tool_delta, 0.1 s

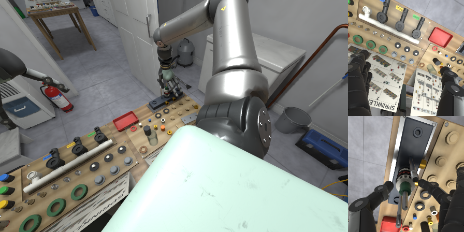R -45 526 635, 0 100 0, 84 0 -54, 45, tips 0 -33 145, 23 92 137, 0 30 146, -23 90 139. L -387 259 250, 0 100 0, 54 0 84, 126, tips 0 76 145, 23 -74 147, 0 -74 147, -23 -74 147. Camera 622, 0 79 62, 100 0 0

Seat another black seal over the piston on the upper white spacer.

R500500500500500500503t500499500i500509493m500501500r500505496 L500500500500500500500
